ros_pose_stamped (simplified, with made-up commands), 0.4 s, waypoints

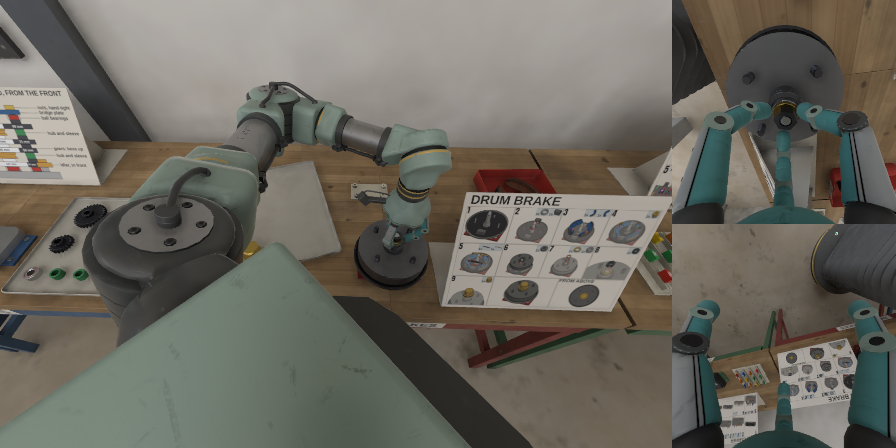R 363 -406 460, 0 0 -100, 0 100 0, 142, tips 0 -82 147, 71 41 147, -71 41 147. L 415 219 149, 0 0 -100, 36 93 0, 34, tips 0 25 146, 21 -12 146, -21 -13 147. Base. Head 48 54. Camera 74 54 679, 39 44 -81, 74 -67 0
right_pose: {position: {x: 0.3628, y: -0.4059, z: 0.4595}, orientation: {x: -0.001, y: -1.000, z: -0.001, w: 0.000}}
right_gripper: {position: 0.1421}
right_thumb: {thumb_x: 0.0000, thumb_y: -0.0818, thumb_z: 0.1467}
right_index: {index_x: 0.0707, index_y: 0.0408, index_z: 0.1467}
right_middle: {middle_x: -0.0708, middle_y: 0.0408, middle_z: 0.1467}
left_pose: {position: {x: 0.4154, y: 0.2185, z: 0.1493}, orientation: {x: -0.182, y: -0.983, z: -0.001, w: 0.001}}
left_gripper: {position: 0.0339}
left_thumb: {thumb_x: 0.0000, thumb_y: 0.0250, thumb_z: 0.1463}
left_index: {index_x: 0.0215, index_y: -0.0124, index_z: 0.1463}
left_middle: {middle_x: -0.0213, middle_y: -0.0130, middle_z: 0.1465}
base: {forward: 0.0000, left: 0.0000, turn_left: 0.000}
head: {pan: 0.836, tilt: 0.942}

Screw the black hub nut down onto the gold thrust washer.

right_pose: {position: {x: 0.3632, y: -0.4058, z: 0.4592}, orientation: {x: -0.001, y: -1.000, z: -0.001, w: 0.000}}
right_index: {index_x: 0.0707, index_y: 0.0407, index_z: 0.1468}
right_middle: {middle_x: -0.0707, middle_y: 0.0407, middle_z: 0.1468}
left_pose: {position: {x: 0.4153, y: 0.2193, z: 0.1493}, orientation: {x: 0.246, y: -0.969, z: -0.001, w: 0.002}}
left_gripper: {position: 0.0343}
left_thumb: {thumb_x: 0.0000, thumb_y: 0.0250, thumb_z: 0.1461}
left_index: {index_x: 0.0212, index_y: -0.0127, index_z: 0.1463}
left_middle: {middle_x: -0.0219, middle_y: -0.0130, middle_z: 0.1471}
base: {forward: -0.0003, left: 0.0003, turn_left: 0.000}
